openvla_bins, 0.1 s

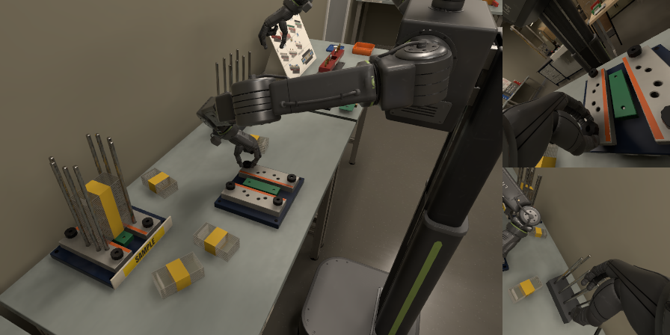R 73 -400 1107, -1 79 61, -100 -2 1, 38, tips 13 14 104, 20 65 106, 5 65 105, -8 34 55, -18 32 50. L -12 -12 1059, 0 79 61, -100 5 -6, 20, tips 14 -21 104, 20 -54 105, 4 -54 105, -9 -36 47, -18 -35 43. Base. Camera 691, 1 -79 -61

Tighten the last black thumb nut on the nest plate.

128 128 128 128 128 128 120 128 128 128 128 128 128 128 128 128 128 128 128 128 128 128 128 128 128 128 128 128 20 128 137 131 129 122 130 128 123 130 128 128 128 128 128 128 128 128 128
